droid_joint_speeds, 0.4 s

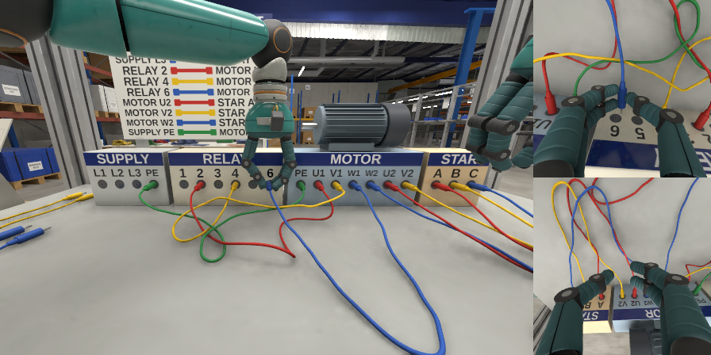R joints 82 92 -53 122 93 -84 -37, 441 -311 148, 23 0 -97, 1 100 0, 22, tips 0 -20 146, 12 19 147, -12 19 147. L joints 103 26 -69 63 86 -92 -27, 567 -4 78, 3 1 -100, -9 100 1, 7, tips 0 12 145, 12 -12 146, -12 -12 146. Torso joints 451. Base. Head 0 15. Camera 199 0 183, 97 0 -26, 0 -100 0

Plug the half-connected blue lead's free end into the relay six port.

[0.00, 0.00, 0.00, 0.00, 0.00, 0.00, 0.00, 0.82, 0.000, 0.000, 0.000, 0.000, 0.000, 0.000, 0.000, 0.000, 0.000, -0.02, -0.08, -0.02, -0.16, -0.04, 0.06, -0.24, 1.00, 0.000, 0.000, 0.000, 0.000, 0.000, 0.000, 0.000, 0.000, 0.000, 0.000, 0.000, 0.000, 0.000, 0.00, 0.00]
